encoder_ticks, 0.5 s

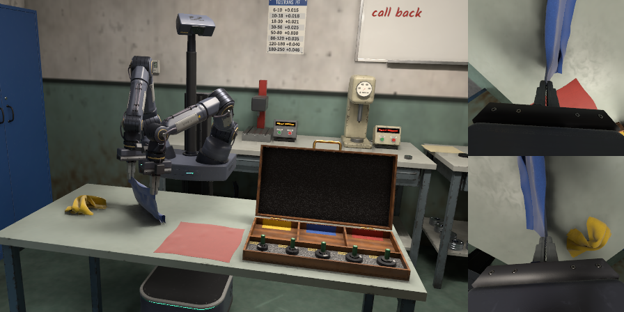R joints -41 41 -33 106 -4 41 -30, 450 -117 138, 6 -6 -100, 74 -67 8, 2. L joints -3 60 26 65 -44 67 -95, 603 53 140, 6 -6 -100, -74 67 -8, 2. Torso joints 597. Base. Camera 1917 612 636, -95 -18 -24, -20 98 3
1577,2510,1674,3255,2000,2512,1702,2,2015,2729,2342,2789,1553,2807,966,2,597,0,0,2048

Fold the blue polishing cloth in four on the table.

1501,2437,1602,3217,1938,2611,1742,0,1978,2704,2373,2709,1577,2857,932,0,596,0,0,2048
